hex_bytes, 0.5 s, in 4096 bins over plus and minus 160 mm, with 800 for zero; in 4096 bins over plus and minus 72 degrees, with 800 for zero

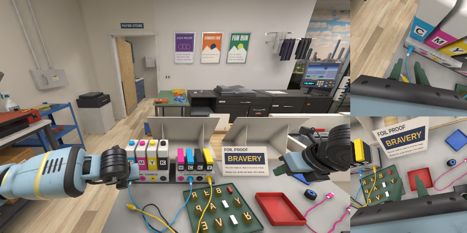R 366 334 320, 0 86 50, 100 0 0, 32. L -197 440 380, -11 86 49, 97 0 23, 31. Base. Head 0 22. Camera 538, 0 38 93, 100 0 0

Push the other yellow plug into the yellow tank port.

800800800800800800B546C688371E8ED7FA65EB6B800800800800800
